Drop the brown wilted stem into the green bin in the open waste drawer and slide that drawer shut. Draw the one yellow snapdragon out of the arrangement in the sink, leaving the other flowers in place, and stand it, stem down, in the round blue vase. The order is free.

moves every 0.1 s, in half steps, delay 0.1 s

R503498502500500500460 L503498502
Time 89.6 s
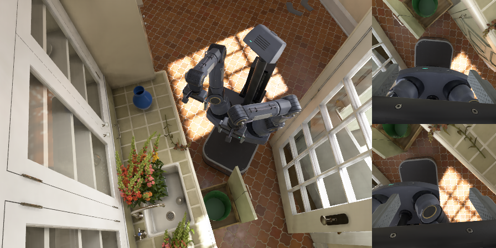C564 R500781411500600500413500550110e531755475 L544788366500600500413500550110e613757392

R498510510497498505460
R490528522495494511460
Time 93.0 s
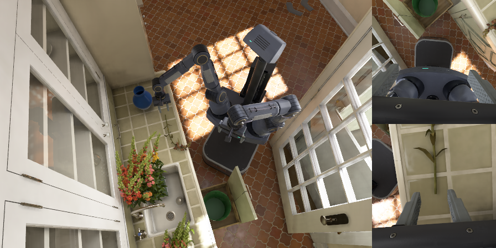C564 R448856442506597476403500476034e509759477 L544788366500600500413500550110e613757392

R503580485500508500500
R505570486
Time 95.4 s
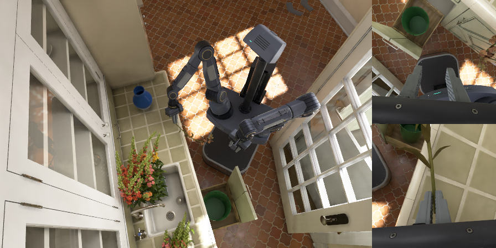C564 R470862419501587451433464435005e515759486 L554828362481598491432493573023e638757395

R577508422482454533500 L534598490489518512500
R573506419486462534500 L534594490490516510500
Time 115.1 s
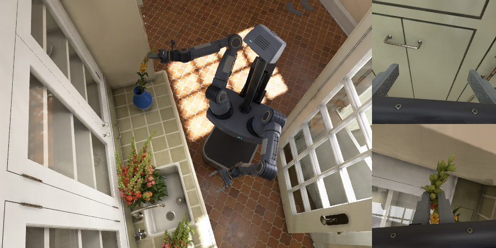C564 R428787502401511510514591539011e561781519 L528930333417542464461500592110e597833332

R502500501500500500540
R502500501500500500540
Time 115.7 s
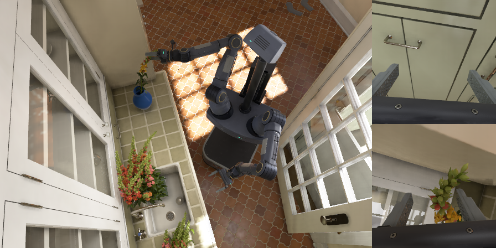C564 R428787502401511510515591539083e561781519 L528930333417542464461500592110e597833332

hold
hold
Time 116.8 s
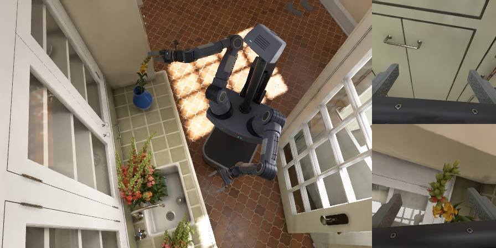C564 R435788502401511511515591539110e564788525 L528930334417542464461500592110e597833332

R589492491e584542478
R588488493e576552482
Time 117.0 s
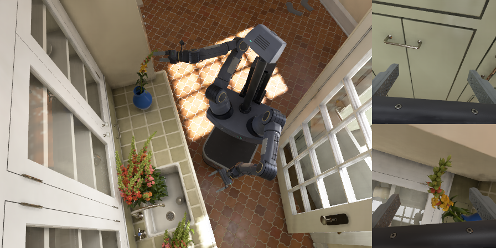C564 R447787500401511511515591539110e577794521 L528930333417542464461500592110e597833332

R573486493
R556488493
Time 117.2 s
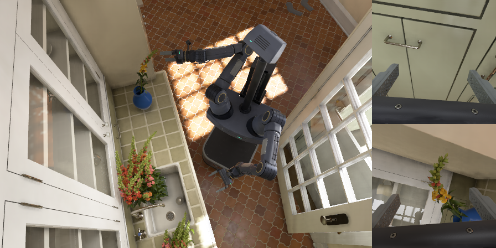C564 R455786499401511511514591539110e584799520 L528930333417542464461500592110e597833332

R528494498
hold
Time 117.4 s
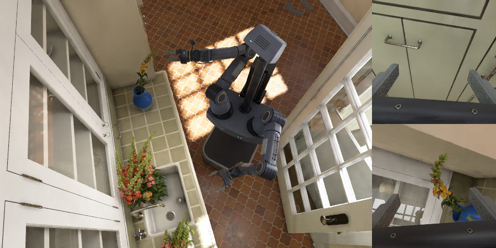C564 R459785499401511511515591539110e587802519 L528930333417542464461500592110e597833332

hold
hold
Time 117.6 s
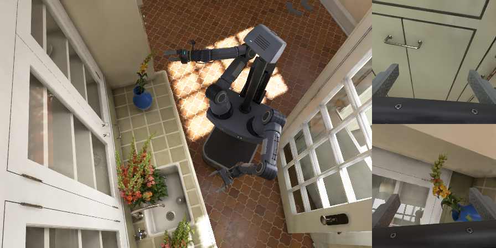C564 R459785499401511511515591539110e587802519 L528930333417542464461500592110e597833332

hold
hold
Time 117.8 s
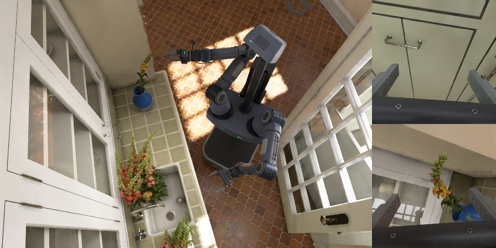C564 R459785499401511511515591539110e586802519 L528930333417542464461500592110e597833332

hold
hold
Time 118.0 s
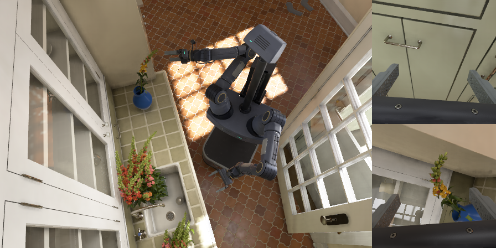C564 R459785499401511510515591539110e586802519 L528930333417542464461500592110e597833332

hold
hold
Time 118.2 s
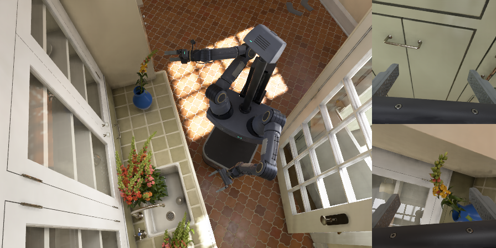C564 R459785499401511510515591539110e586802520 L528930333417542464461500592110e597833332

hold
hold
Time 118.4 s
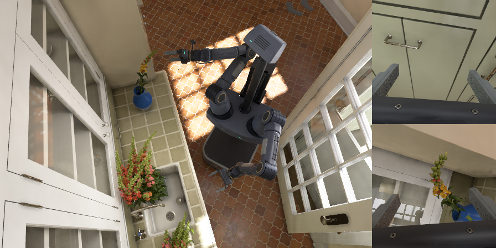C564 R459785499401511510515591539110e586802520 L528930333417542464461500592110e597833332

done
